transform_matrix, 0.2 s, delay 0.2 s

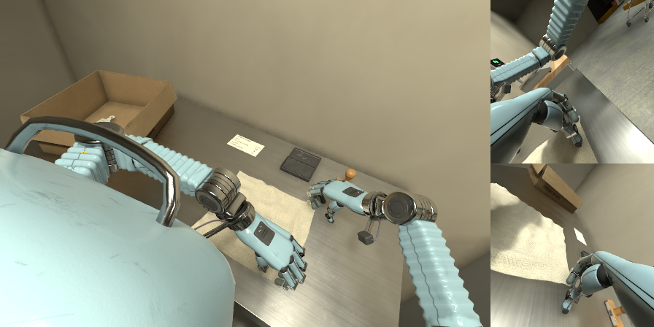R 622 -122 919, 5 -9 -99, 47 88 -6, 40, tips 16 61 127, 25 118 128, 7 117 128, -12 117 123, -28 120 106. L 381 -69 918, 8 7 -99, -4 100 6, 30, tips 16 -66 127, 25 -112 127, 7 -112 127, -11 -113 122, -28 -116 106. Camera 135 -91 1462, 66 33 -68, 51 -85 9
right matrix: -0.881 0.470 0.050 0.622 0.465 0.881 -0.089 -0.122 -0.086 -0.056 -0.995 0.919; gripper: 0.040; thumb: 0.016 0.061 0.127; index: 0.025 0.118 0.128; middle: 0.007 0.117 0.128; ring: -0.012 0.117 0.123; little: -0.028 0.120 0.106
left matrix: -0.996 -0.035 0.085 0.381 -0.030 0.997 0.066 -0.069 -0.087 0.063 -0.994 0.918; gripper: 0.030; thumb: 0.016 -0.066 0.127; index: 0.025 -0.112 0.127; middle: 0.007 -0.112 0.127; ring: -0.011 -0.113 0.122; little: -0.028 -0.116 0.106

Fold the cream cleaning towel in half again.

right matrix: -0.879 0.475 0.044 0.622 0.469 0.878 -0.097 -0.123 -0.085 -0.065 -0.994 0.937; gripper: 0.030; thumb: 0.016 0.068 0.127; index: 0.025 0.113 0.127; middle: 0.007 0.114 0.127; ring: -0.012 0.112 0.123; little: -0.028 0.116 0.106
left matrix: -0.995 -0.066 0.081 0.386 -0.061 0.996 0.068 -0.061 -0.085 0.063 -0.994 0.947; gripper: 0.037; thumb: 0.016 -0.062 0.127; index: 0.025 -0.118 0.128; middle: 0.007 -0.116 0.127; ring: -0.011 -0.117 0.122; little: -0.028 -0.120 0.106
